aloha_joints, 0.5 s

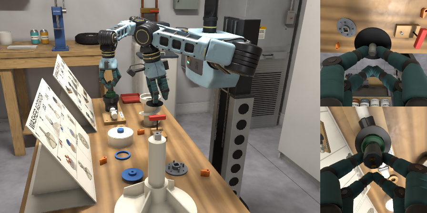R joints 106 29 -103 90 -76 84 78, 500 -100 155, 0 1 -100, -94 33 0, 21, tips 19 -19 130, 19 18 130, -19 4 130, -19 -6 130. L joints 126 72 -111 112 -67 108 -49, 372 320 230, -21 0 -98, 0 -100 0, 6, tips 19 9 130, 19 -13 130, -19 -7 130, -19 4 130. Torso joints 626. Base. Camera 636 1230 568, -26 -89 -37, -96 27 2
[2.207, 1.248, -1.934, 1.953, -1.164, 1.883, -0.848, 0.05, 0.019, 0.009, 0.130, 0.019, -0.013, 0.130, -0.019, -0.007, 0.130, -0.019, 0.004, 0.130, 1.848, 0.509, -1.803, 1.564, -1.325, 1.475, 1.357, 0.19, 0.019, -0.019, 0.130, 0.019, 0.018, 0.130, -0.019, 0.004, 0.130, -0.019, -0.006, 0.130, 0.626, 0.000, 0.000, 0.000]

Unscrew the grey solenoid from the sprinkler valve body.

[2.207, 1.248, -1.934, 1.953, -1.165, 1.883, -0.849, 0.00, 0.019, -0.004, 0.124, 0.019, 0.007, 0.120, -0.019, 0.013, 0.119, -0.019, -0.016, 0.118, 1.829, 0.530, -1.771, 1.604, -1.347, 1.489, 0.970, 0.05, 0.019, 0.005, 0.118, 0.019, -0.019, 0.108, -0.019, -0.032, 0.102, -0.019, 0.029, 0.103, 0.626, 0.000, 0.000, 0.000]
